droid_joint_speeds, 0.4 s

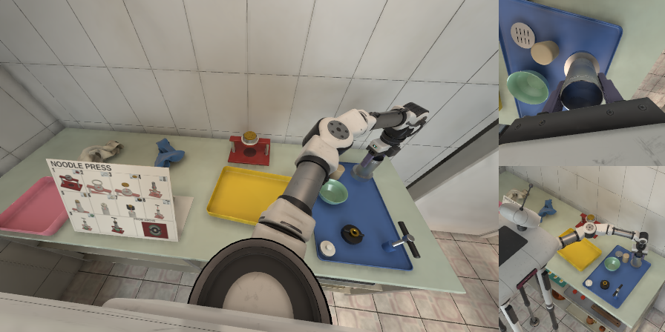R joints 18 97 106 47 -106 -83 -89, 760 -451 944, 0 0 -100, 42 -91 0, 59. Torso joints 686. Base. Camera 247 8 1472, 63 7 -77, 11 -99 0

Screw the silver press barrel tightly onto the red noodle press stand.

[-0.05, 0.11, 0.02, 0.06, -0.09, -0.04, -0.06, 0.53, -0.002, 0.000, 0.000, 0.000]
